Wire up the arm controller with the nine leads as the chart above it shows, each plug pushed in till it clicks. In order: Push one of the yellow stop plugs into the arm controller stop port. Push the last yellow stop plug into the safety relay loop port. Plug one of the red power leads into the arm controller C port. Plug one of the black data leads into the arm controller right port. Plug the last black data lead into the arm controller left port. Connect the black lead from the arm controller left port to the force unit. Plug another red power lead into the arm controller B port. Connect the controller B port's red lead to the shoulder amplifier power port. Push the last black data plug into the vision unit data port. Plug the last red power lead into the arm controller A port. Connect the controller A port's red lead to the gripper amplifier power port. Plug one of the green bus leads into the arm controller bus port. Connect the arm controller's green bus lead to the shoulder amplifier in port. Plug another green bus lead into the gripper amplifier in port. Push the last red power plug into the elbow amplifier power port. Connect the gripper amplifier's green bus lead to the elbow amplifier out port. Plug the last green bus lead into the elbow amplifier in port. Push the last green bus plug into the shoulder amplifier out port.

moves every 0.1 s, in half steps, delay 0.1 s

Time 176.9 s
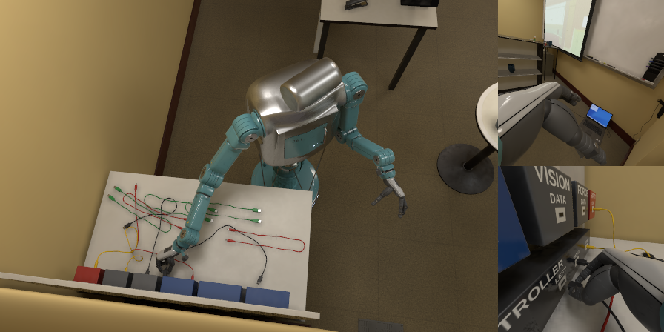C567 R386934304488573433401494511003t517534624i516559625m507546563e442893400 L630897362463558427411500546096t515512623i521394624m504394625e599911462

R500500487500502500500
Rt501516494i503484493
Rt502520493i504480492
Rt503524490i505477489
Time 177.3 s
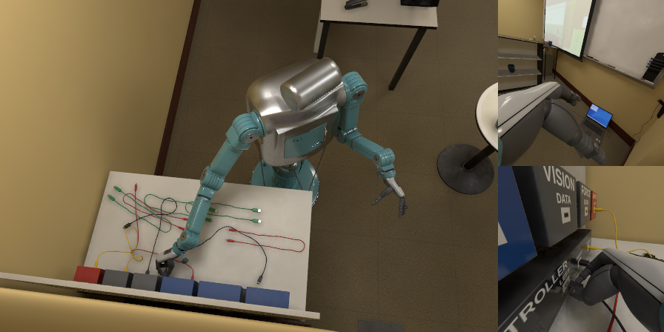C567 R386934302487573433401494513003t517534624i516559625m507546563e442892399 L630896362463558427411500546096t515512623i521394624m504394625e599911462

Rt503527489i505474488
R501500496t503530486i505471485
Rt504533484i507468483
R500500494500504500500
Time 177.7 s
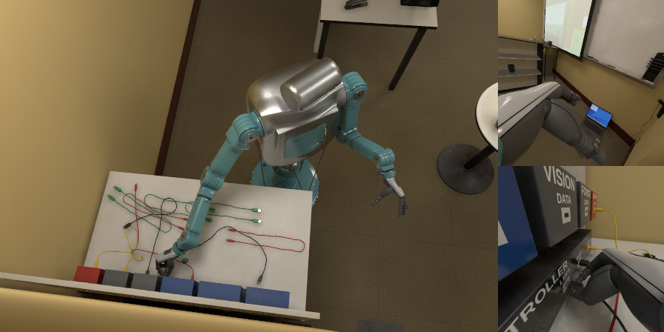C567 R386934302487573433401494513003t517535624i516559625m507546563e442892399 L630896362463558427411500546096t515512623i521394624m504394625e599911462

R502500488500508500500
R503498484500508500500
R504498482
R502498482
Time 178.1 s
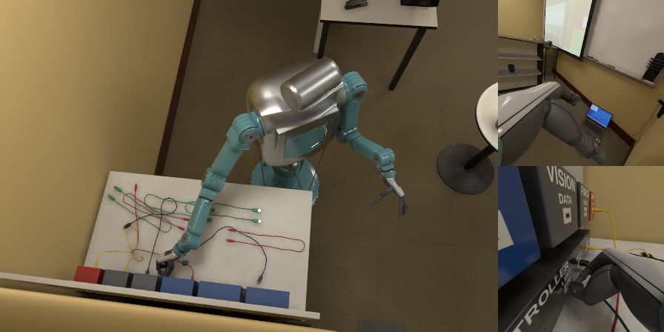C567 R386933301483574435402493518002t515535624i516559625m507546563e444891395 L630896362463558427411500546096t515512623i521394624m504394625e599911462

R503498480498500499500
R503496480
R503496478
R505498479
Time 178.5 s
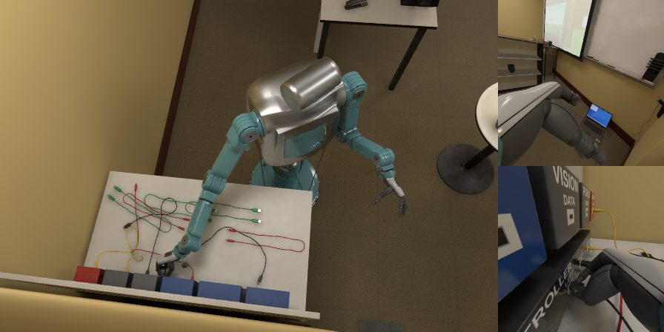C567 R386933300483574435402494519002t514536623i516560625m507546563e445890393 L630896362463558427411500546096t515512623i521394624m504394625e599911462

R506496481497498501500t506531485
R502500488
R499504497
R499506502
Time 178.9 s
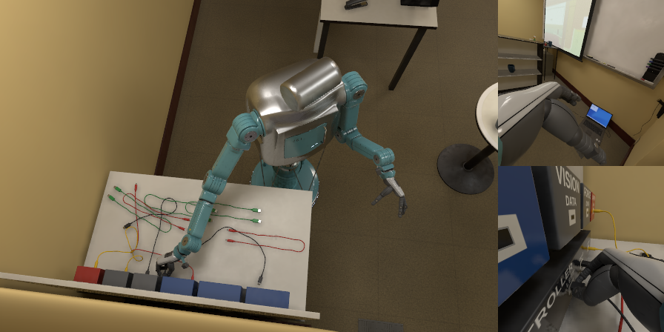C567 R386933299483574435402493519002t512536623i516560625m507546563e445891394 L630896362463558427411500546096t515512623i521394624m504394625e599911462

R499504502
R501504503e491500508
hold
Rt505530486i507468484
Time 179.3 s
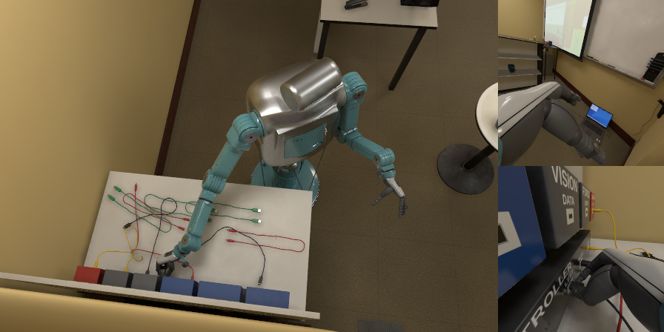C567 R386934300483573434402493518002t514536623i516560625m507546563e444891395 L630897362463558427411500546096t515512623i521394624m504394625e599911462

Rt503524490i505474488
R500502500t503522491i505476490
Rt501509497i502490497
Rt500500499i500501500
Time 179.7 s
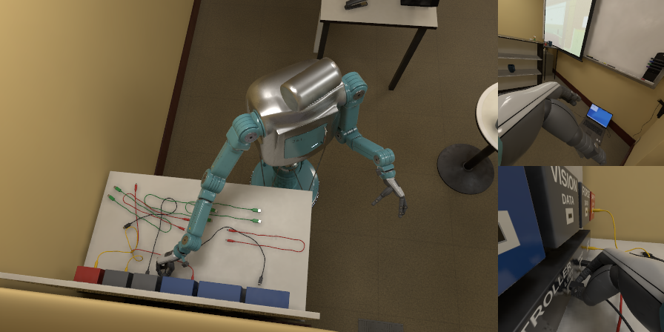C567 R386934300483573434402493518002t514535623i515560625m507546563e443891395 L630896362463558427411500546096t515512623i521394624m504394625e599911462

R500502500t500499500
Rt500499500i500502500
Rt500498500i500502500
Rt500496500i500504500
Rt501490500i500507499m500501503
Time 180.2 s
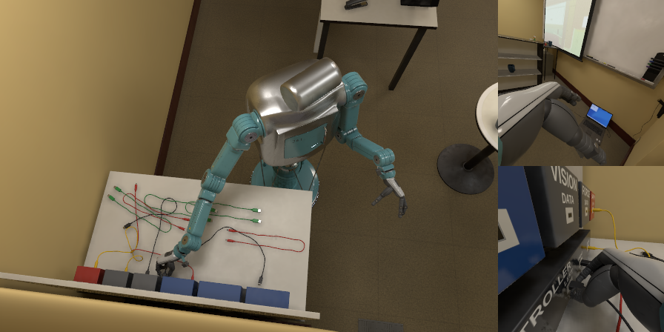C567 R386934300483573434402493518007t514533623i516563626m507546563e443891395 L630897362463558427411500546096t515512623i521394624m504394625e599911462

Rt501492501i500506500m500499505
Rm500498508
Rm499499506
Rm499500505
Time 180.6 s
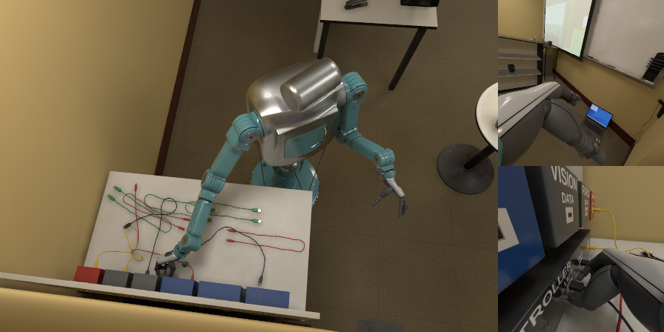C567 R386934300483573434402493518018t515524624i516570625m507544569e443891395 L630896362463558427411500546096t515512623i521394624m504394625e599911462

hold
Rm500500502
hold
R502492520m500500501
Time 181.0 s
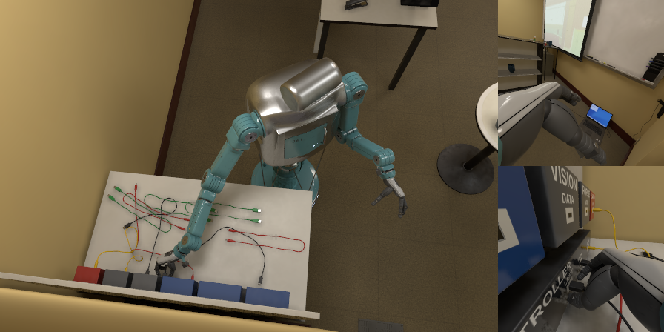C567 R386934300483573434402493518018t515524624i516570626m506544573e443891395 L630896362463558427411500546096t515512623i521394624m504394625e599911462

R506482544m500500501
R525470565
R545458572498498499500m500499501
R575460561
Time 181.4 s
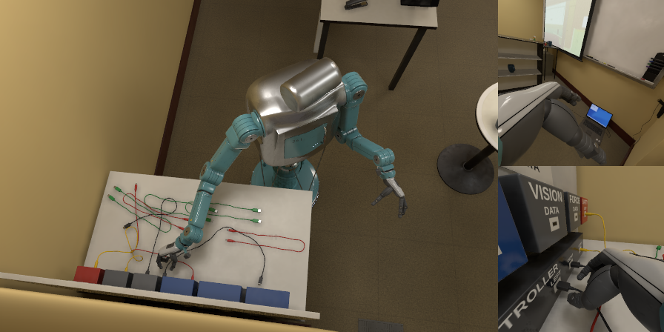C567 R391928312483573434402493517018t515524624i516570626m506544573e441897411 L630896362463558427411500546096t515512623i521394624m504394625e599911462

R602468541499498497500e525530553
R618480518499496497500e535528529
R623488505499496497500e543526510
R625492498e552526496
